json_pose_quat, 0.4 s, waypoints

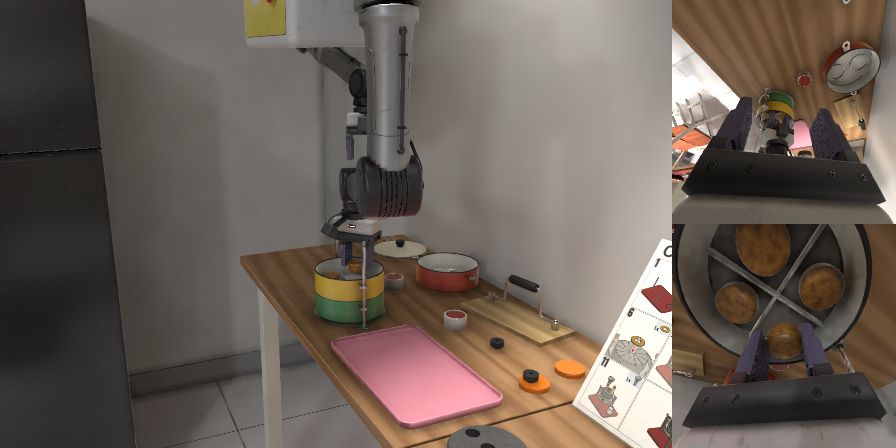R 116 49 107, 0 1 -100, -66 76 1, 39. L 233 252 303, -8 -12 -99, 82 -57 0, 70. Base. Camera -415 -1140 562, 36 89 -27, 93 -38 -1
{"right": {"position": [0.116, 0.049, 0.107], "rotation": [0.001, 0.350, -0.937, -0.004], "gripper": 0.039}, "left": {"position": [0.233, 0.252, 0.303], "rotation": [0.034, 0.884, 0.463, -0.061], "gripper": 0.070}, "base": [0.000, 0.000, 0.000]}

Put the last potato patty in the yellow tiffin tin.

{"right": {"position": [0.116, 0.048, 0.086], "rotation": [0.001, 0.353, -0.936, -0.003], "gripper": 0.036}, "left": {"rotation": [0.034, 0.884, 0.461, -0.061]}}
